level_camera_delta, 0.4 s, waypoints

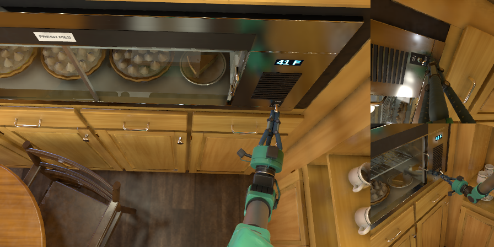R 317 1015 417, 25 3 97, 84 50 -24, 2. Camera 1349, 1 94 35, 100 -1 0

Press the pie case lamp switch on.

R500488500500499499498
